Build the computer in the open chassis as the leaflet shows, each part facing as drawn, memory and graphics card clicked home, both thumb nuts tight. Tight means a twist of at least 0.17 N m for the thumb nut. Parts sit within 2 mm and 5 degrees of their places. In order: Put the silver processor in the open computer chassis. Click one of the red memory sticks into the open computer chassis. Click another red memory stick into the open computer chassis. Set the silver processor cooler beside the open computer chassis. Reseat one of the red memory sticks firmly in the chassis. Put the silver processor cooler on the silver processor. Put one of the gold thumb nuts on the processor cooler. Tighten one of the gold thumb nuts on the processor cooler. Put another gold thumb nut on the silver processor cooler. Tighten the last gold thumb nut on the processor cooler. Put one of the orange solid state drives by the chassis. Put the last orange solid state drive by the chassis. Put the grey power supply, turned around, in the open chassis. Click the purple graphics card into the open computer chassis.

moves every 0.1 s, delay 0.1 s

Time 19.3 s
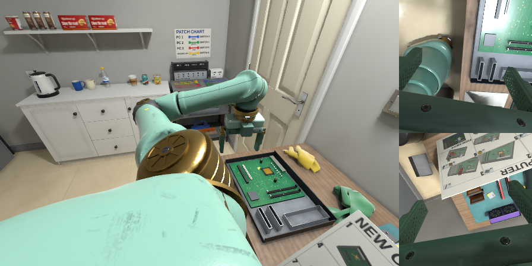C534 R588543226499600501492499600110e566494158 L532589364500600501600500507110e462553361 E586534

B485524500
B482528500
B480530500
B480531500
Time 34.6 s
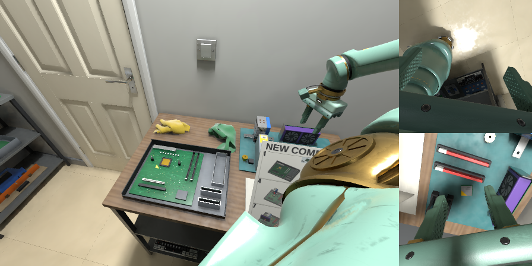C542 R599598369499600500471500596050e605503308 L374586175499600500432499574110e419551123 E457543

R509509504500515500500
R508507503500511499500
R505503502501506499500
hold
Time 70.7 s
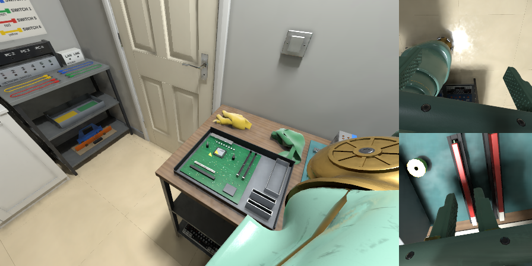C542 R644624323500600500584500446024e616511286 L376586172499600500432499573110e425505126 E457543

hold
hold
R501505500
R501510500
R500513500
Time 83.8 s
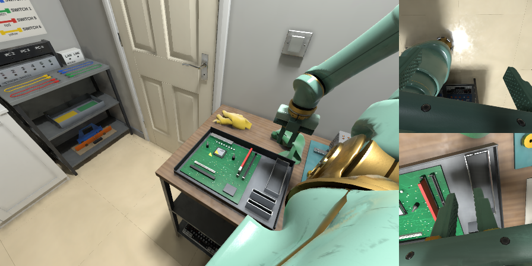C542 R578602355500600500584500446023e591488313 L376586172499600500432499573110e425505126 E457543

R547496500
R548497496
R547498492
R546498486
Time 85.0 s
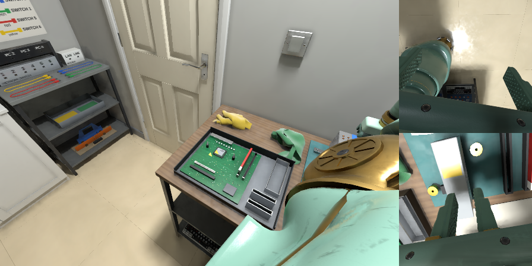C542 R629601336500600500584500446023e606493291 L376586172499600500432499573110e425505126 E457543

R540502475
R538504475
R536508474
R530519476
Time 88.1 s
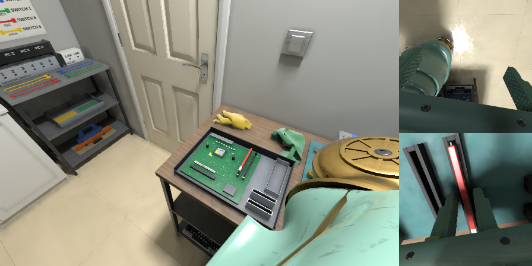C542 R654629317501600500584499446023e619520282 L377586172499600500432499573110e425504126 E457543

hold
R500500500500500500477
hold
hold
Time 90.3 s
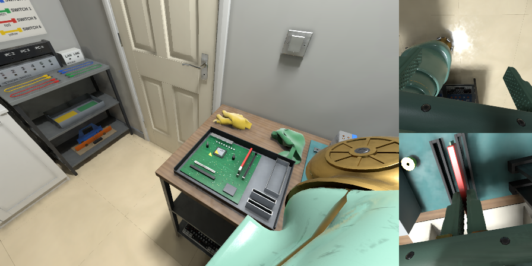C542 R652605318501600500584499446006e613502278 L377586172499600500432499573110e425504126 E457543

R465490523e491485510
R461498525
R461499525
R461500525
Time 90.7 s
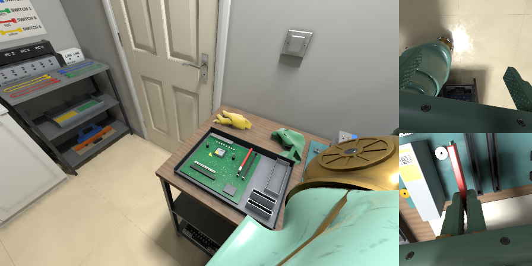C542 R638600327501600500584499446006e609494282 L376586172499600500432499573110e425505126 E457543

R461500525
R461501524
R460501523
R460501523
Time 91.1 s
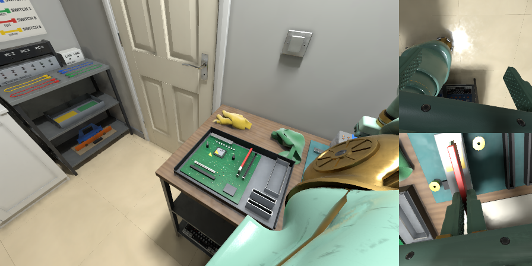C542 R621600338501600500584499446006e604490292 L376586172499600500432499573110e425505126 E457543

R460500524
R460500522e489498520
R458500519e489498518
R456500513e486496518
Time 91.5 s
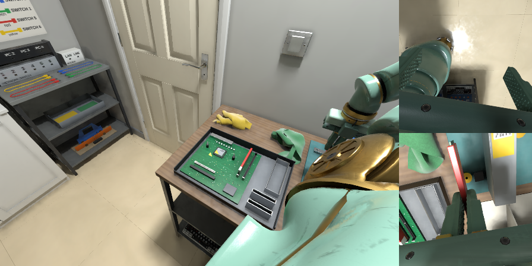C542 R605600347501600500584499446006e599488302 L376586172499600500432499573110e425505126 E457543

R453502509
R453503505
R454504502
R455504502
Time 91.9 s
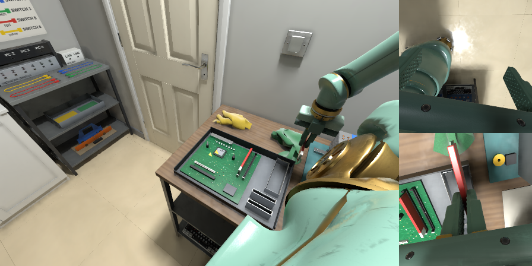C542 R586601352501600500584499446006e592486310 L376586172499600500432499573110e425505126 E457543

R455503502
R454503501
R453505500
R456510500
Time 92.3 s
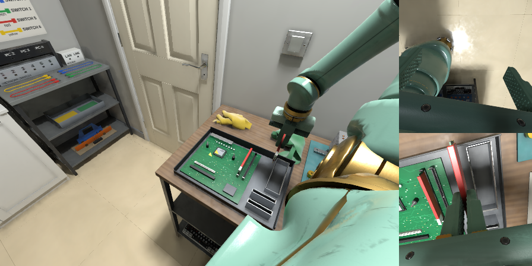C542 R566603353501600500584499446006e581485319 L376586172499600500432499573110e425505126 E457543

R460517500
R473528501
R486536501
R496534501
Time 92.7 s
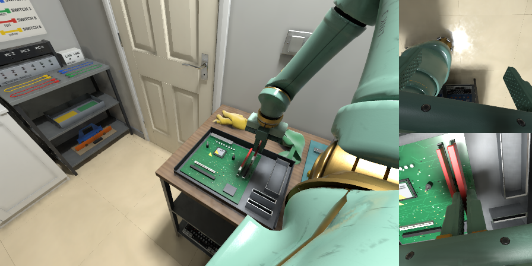C542 R550610353502600500584499446006e568488331 L377586172499600500432499573110e425505126 E457543

R500526501
R501513501
R501504501
hold
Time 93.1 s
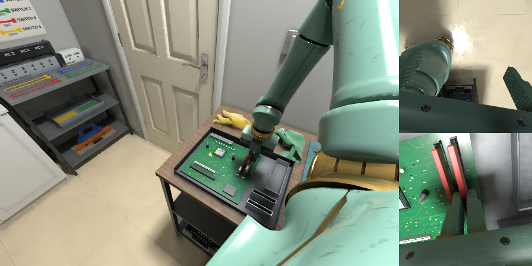C542 R549622353501600500584499446006e560496339 L377586172499600500432499573110e425505125 E457543

hold
hold
R499501499
R499502498
R499502498
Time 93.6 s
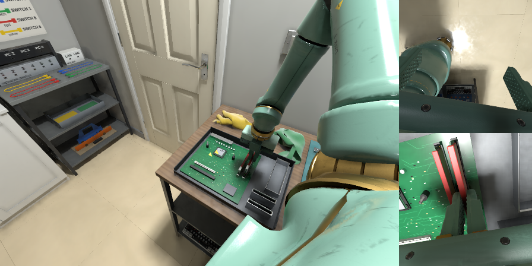C542 R549622353501600500584499446006e559496339 L376586172499600500432499573110e425505126 E457543

R499502499
hold
hold
hold
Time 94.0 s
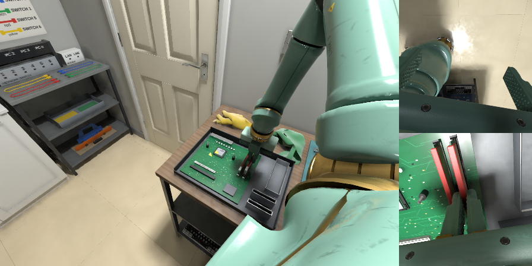C542 R549623352501600500584499446006e557496340 L376586172499600500432499573110e425505126 E457543

R501501500
R501503500
R501504499
R501503499
R500503500
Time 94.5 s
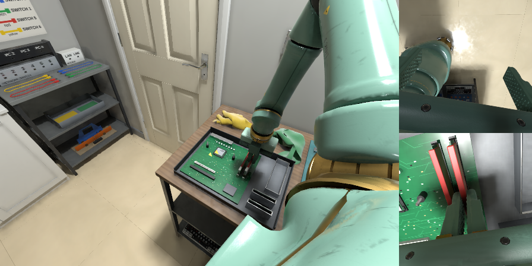C542 R549624352501600500584499446006e556497340 L376586172499600500432499573110e425505126 E457543

R500503500
hold
hold
R500503501
R500504501
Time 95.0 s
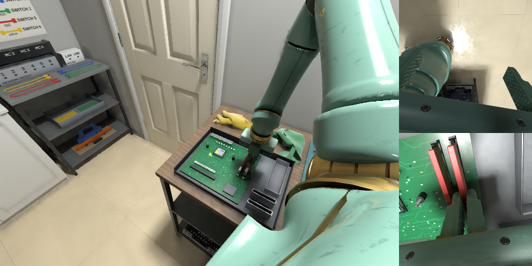C542 R549625352501600500584499446006e555498341 L376586172499600500432499573110e425505126 E457543

R500505501
R500505500
R500505500
R500506500
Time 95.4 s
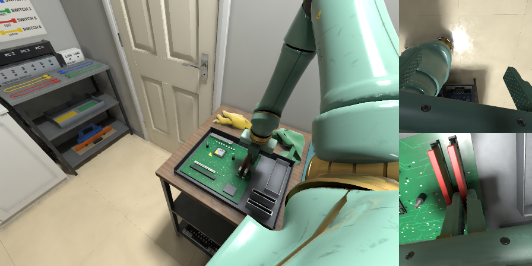C542 R549626353501600500584499446006e554499342 L376586172499600500432499573110e425505126 E457543

hold
hold
R500506500
R501507500
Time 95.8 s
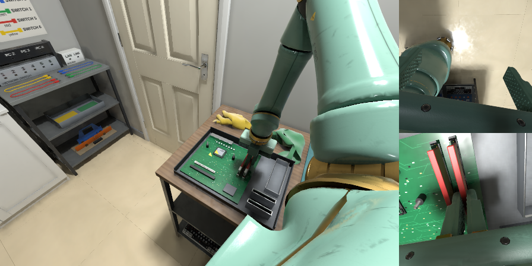C542 R549626353501600500584499446006e552499342 L376586172499600500432499573110e425505126 E457543

R501509501
R501509501
R501510501
R501510501
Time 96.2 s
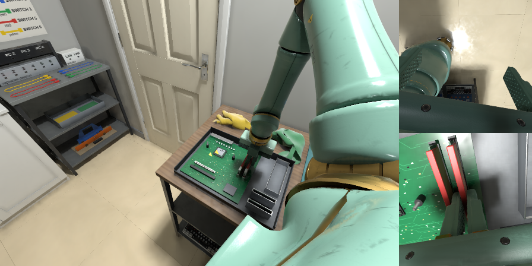C542 R549627353501600500584499446007e552500343 L377586172499600500432499573110e425505126 E457543

R501510501
R501509501
hold
hold
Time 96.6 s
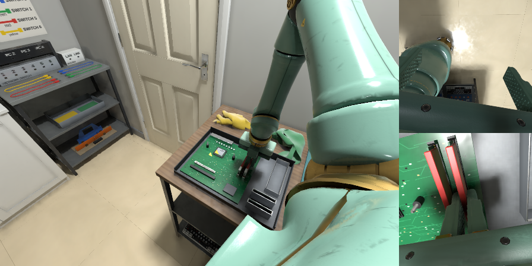C542 R549629353501600500584499446007e549501344 L377586172499600500432499573110e425505126 E457543

hold
R501504501
R501501501
R501500501
R501499501
hold
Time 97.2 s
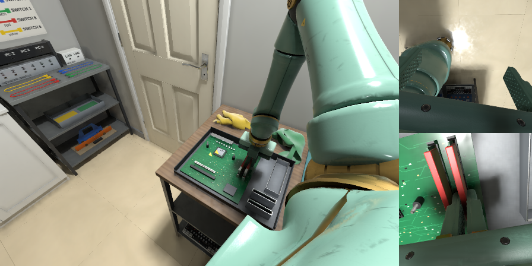C542 R549629352501600500584499446006e549501343 L377586172499600500432499573110e425505126 E457543

hold
R501498501
R501497500
R501496500
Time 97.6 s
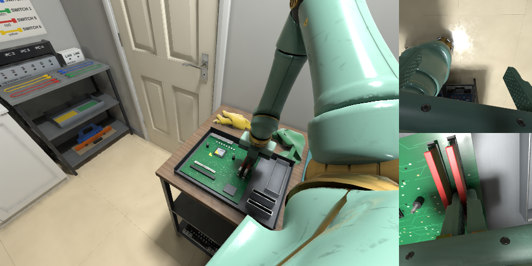C542 R549629352501600500584499446006e551501343 L377586172499600500432499573110e425505126 E457543

hold
hold
hold
R501500500
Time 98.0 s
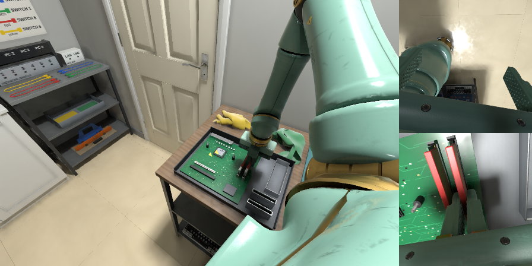C542 R549628352500600500584500446006e552501343 L377586172499600500432499573110e425505126 E457543

R501501500
R501502500
R501503500
R501504500
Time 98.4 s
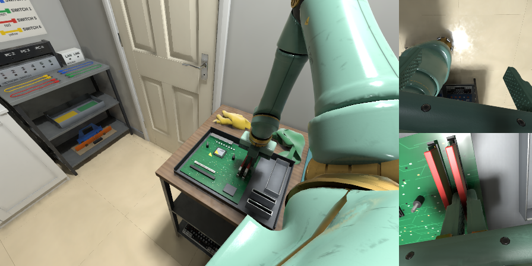C542 R549628353501600500584500446006e550501343 L377586172499600500432499573110e425505126 E457543

R501505500
hold
hold
R501505501
R501507501
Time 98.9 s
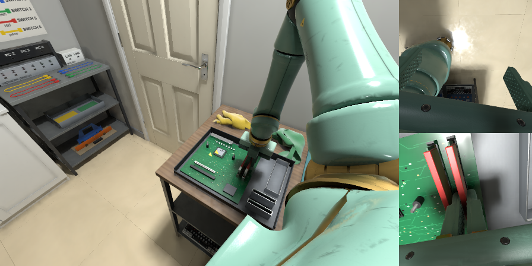C542 R549628353501600500584500446006e549501344 L377586172499600500432499573110e425505126 E457543

R501508501
R501508501
hold
hold
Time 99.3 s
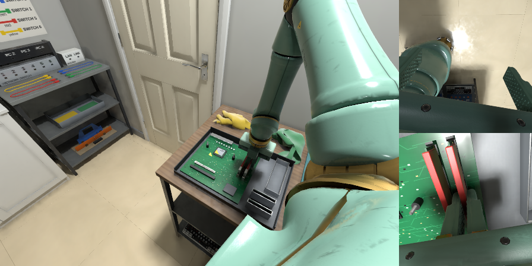C542 R549630353501600500584499446006e548502344 L377586172499600500432499573110e425505126 E457543

hold
R501506501
R501507501
R501509502
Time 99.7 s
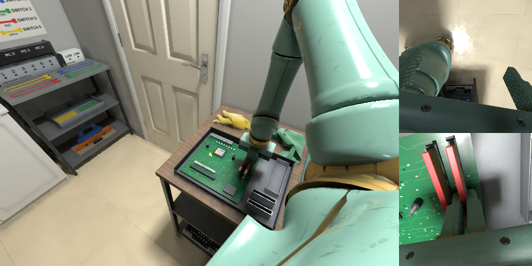C542 R549630353501600500584499446006e548502344 L377586172499600500432499573110e425505126 E457543

R501510502
hold
hold
hold
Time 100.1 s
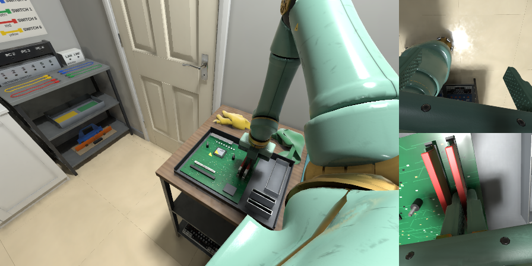C542 R549630353501600500584499446006e547503345 L377586172499600500432499573110e425505126 E457543

R500505501500500500506
R500501501
R500500501
R500499501
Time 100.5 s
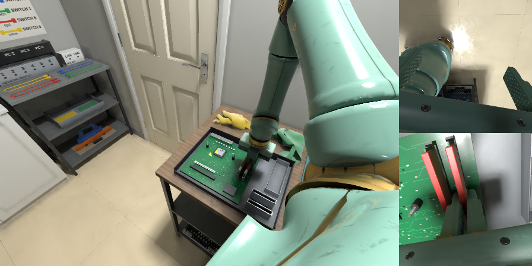C542 R549630352501600500584499446006e546502344 L377586172499600500432499573110e425505125 E457543

R500498501
R500496501
R500493501
R500492500
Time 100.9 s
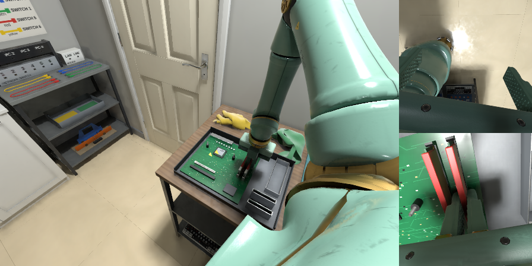C542 R549630352501600500584499446007e547502344 L377586172499600500432499573110e425505125 E457543

hold
R499496500
R499497500500500500506
hold
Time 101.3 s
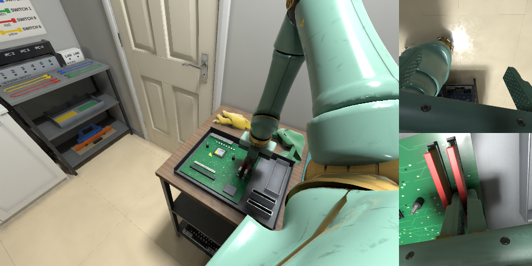C542 R549629352501600500584499446006e549501343 L376586172499600500432499573110e425505125 E457543

hold
hold
hold
R499497500500500500514
R500497500500500500506
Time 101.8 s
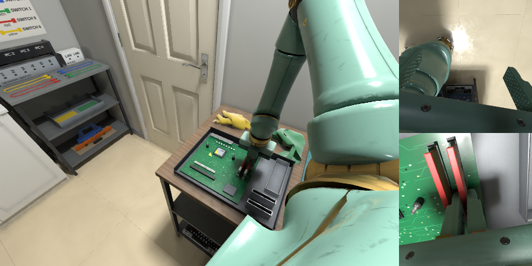C542 R549629352501600500584499446006e550501343 L376586172499600500432499573110e425505125 E457543

hold
hold
hold
hold
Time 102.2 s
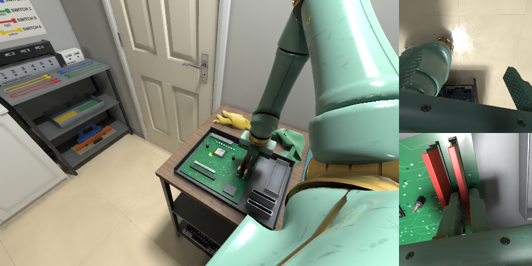C542 R549628353501600500584499446012e551500343 L376586172499600500432499573110e425505126 E457543

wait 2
R500500499
hold
R501500499
hold
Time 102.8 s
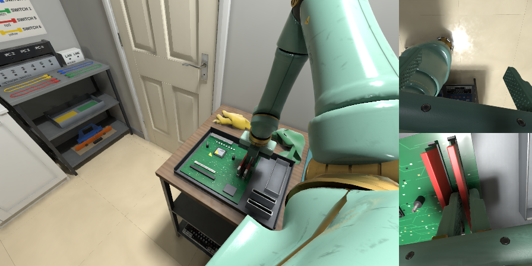C542 R549628352501600500584499446012e550500343 L376586172499600500432499573110e425505126 E457543

hold
hold
R500493499
R499486499
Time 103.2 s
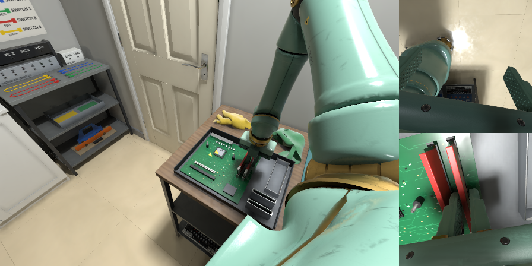C542 R549628352501600500584499446012e550501343 L376586172499600500432499573110e425505126 E457543

R499482499
R500483499
R500489500
hold
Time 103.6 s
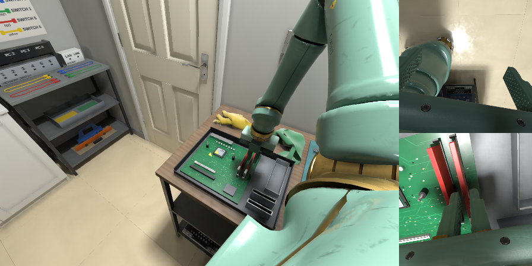C542 R549621352501600500584499446012e557495339 L376586172499600500432499573110e425505126 E457543

hold
hold
hold
R500490500500500501505
R500479500500500501513
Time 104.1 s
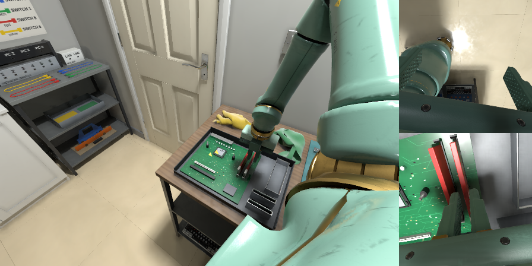C542 R549621352501600500584499446012e558495338 L376586172499600500432499573110e425505126 E457543

R502467499
R506461500500500499509
R518463502
R532471503500500500507
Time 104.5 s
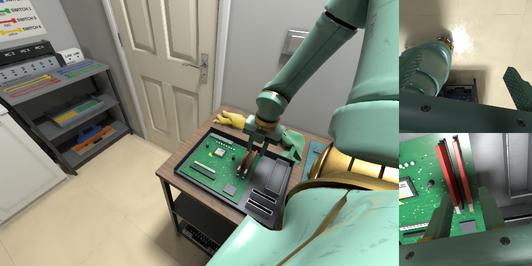C542 R550608352500600500584500446034e568487329 L376586172499600500432499573110e425505126 E457543

R542483504
R545491506499500500506
R546496506
R547497505500500499506
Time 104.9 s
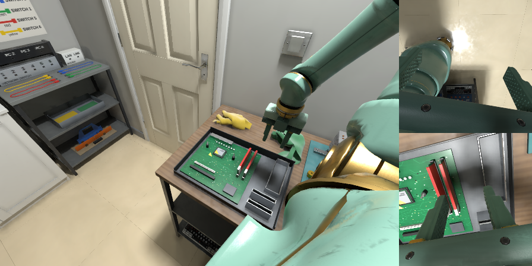C542 R565600354500600500584500446047e582484317 L376586172499600500432499573110e425505126 E457543

R548497504
R548496504500500499505
R548496505
R547497505500500499506
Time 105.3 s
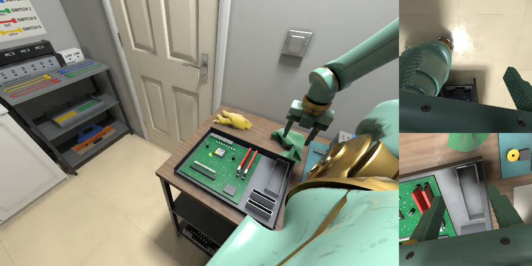C542 R584599356500600500584500446058e592487310 L376586172499600500432499573110e425505126 E457543

R545497505
R545496505500500499506
R547497506
R547498507500500500506
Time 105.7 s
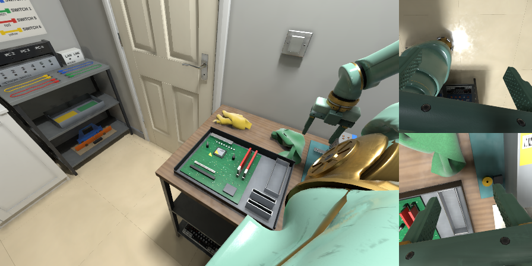C542 R603597358500600500584500446070e598491306 L376586172499600500432499573110e425505126 E457543

R546498507
R546497506500500499506
R546497505
R544497505500500499503
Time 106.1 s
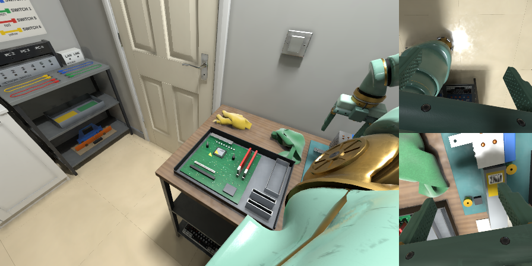C542 R623596360500600500584500446082e603497305 L376586172499600500432499573110e425505126 E457543

R536497504
R526498503
R514498502
R505499501
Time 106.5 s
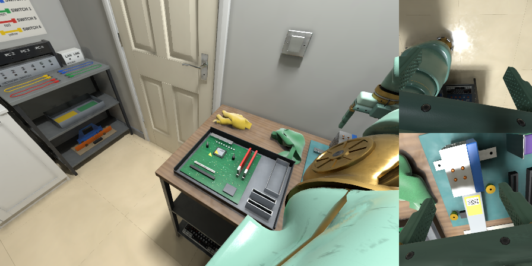C542 R638595362500600500584500446085e606504307 L376586172499600500432499573110e425505126 E457543

hold
hold
R500504501
R501510502500500500496
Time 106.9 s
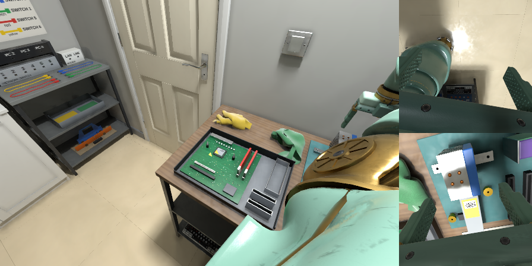C542 R639595362501600500584499446085e606504307 L376586172499600500432499573110e425505126 E457543

R501516505
R501520506500500500495
R500523506
R500523504
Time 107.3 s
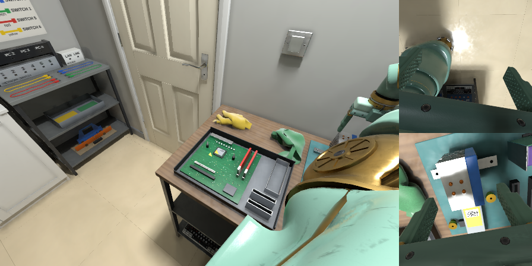C542 R640602364500600499584499446080e607509310 L376586172499600500432499573110e425505126 E457543

R501522502
R501521501
R501518500
R501513500
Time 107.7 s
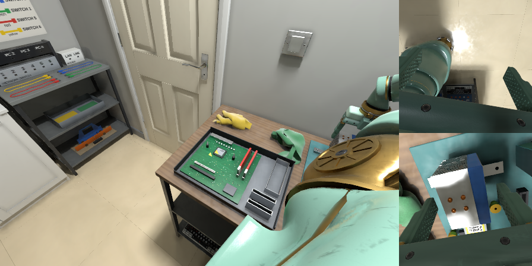C542 R640612365500600499584499446080e607515314 L376586172499600500432499573110e425505126 E457543

R500507500
R500502500
hold
hold
R500500500500500500460
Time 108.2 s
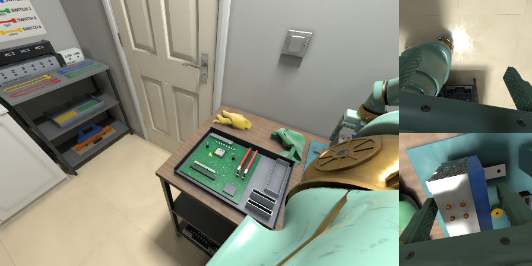C542 R640614365500600500584499446080e607518315 L376586172499600500432499573110e425505126 E457543

R500500500500500500460
R500499500500500500460
R501499500500500500490
R501499500500500500490
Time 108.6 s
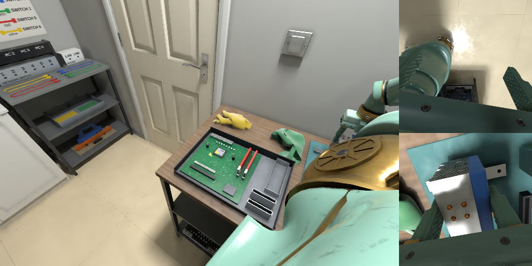C542 R640614365500600500584499446056e607518315 L376586172499600500432499573110e425505126 E457543

R500500500500500500490
hold
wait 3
R500492499
R500484500
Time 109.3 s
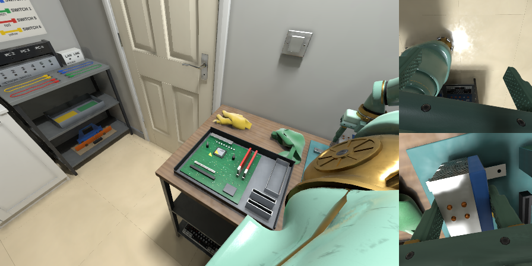C542 R640614366500600500584499446056e607518315 L376586172499600500432499573110e425505126 E457543

R500474500e501485490
R499467500
R500462500
R499464500
